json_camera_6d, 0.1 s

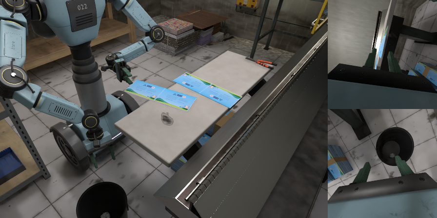R -262 230 1003, 19 91 38, -83 35 -43, 71. L -172 -151 1137, 54 54 -64, -1 77 64, 33. Camera 1315, 0 -77 -64
{"right": {"position": [-0.262, 0.230, 1.003], "rotation": [0.528, 0.233, -0.817, -0.828, 0.354, -0.434], "gripper": 0.071}, "left": {"position": [-0.172, -0.151, 1.137], "rotation": [-0.840, 0.342, -0.421, -0.006, 0.770, 0.638], "gripper": 0.033}}

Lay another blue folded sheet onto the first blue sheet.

{"right": {"position": [-0.262, 0.230, 1.003], "rotation": [0.528, 0.233, -0.817, -0.828, 0.354, -0.434], "gripper": 0.071}, "left": {"position": [-0.169, -0.149, 1.134], "rotation": [-0.840, 0.342, -0.422, -0.006, 0.770, 0.638], "gripper": 0.033}}
